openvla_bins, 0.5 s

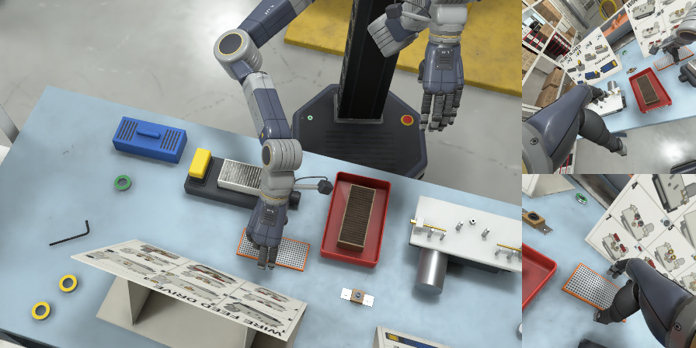R 28 159 1365, 1 47 88, -28 85 -45, 80, tips 15 -1 124, 24 94 125, 6 94 125, -10 40 66, -21 39 59. L 333 -147 1242, 1 48 88, 4 -88 47, 96, tips 15 12 123, 21 -106 124, 4 -106 125, -13 -107 122, -28 -104 102. Camera 2165, -1 -48 -88

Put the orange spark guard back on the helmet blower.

129 133 137 128 128 128 212 128 128 128 128 128 128 128 128 128 128 128 128 128 128 128 128 128 128 128 128 128 255 128 128 128 128 128 128 128 128 128 128 128 128 128 128 128
